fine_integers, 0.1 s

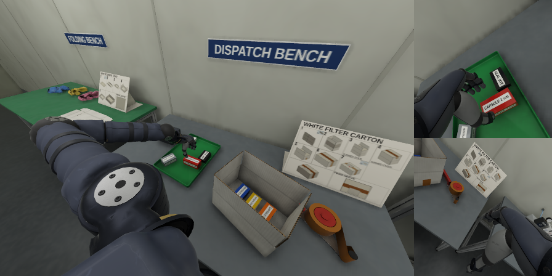R 360 -398 1127, 0 0 -100, 87 50 0, 96, tips 15 -12 123, 21 105 124, 4 107 125, -12 106 121, -28 104 102. L 357 556 868, 4 -9 -99, -90 -43 0, 54, tips 15 -12 124, 21 -82 125, 4 -81 125, -13 -82 122, -28 -84 109. Base. Head 53 39. Camera 102 68 1410, 47 61 -63, 79 -61 0
36011,-39755,112724,15724,27168,42,9600,1478,-1190,12283,2070,10526,12436,369,10651,12546,-1228,10646,12130,-2794,10416,10234,35736,55631,86770,26049,-16448,1327,5447,1488,-1183,12430,2095,-8151,12543,377,-8108,12506,-1305,-8162,12170,-2766,-8392,10915,0,0,0,9184,6861

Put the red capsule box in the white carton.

36021,-39775,112713,15724,27169,43,9600,1483,-1206,12278,2063,10551,12447,373,10646,12551,-1223,10665,12125,-2788,10434,10226,35769,55672,86316,26049,-16448,1327,5664,1491,-986,12431,2094,-8359,12544,379,-8360,12504,-1254,-8420,12171,-2772,-8598,10914,-1,0,-2,9170,6862
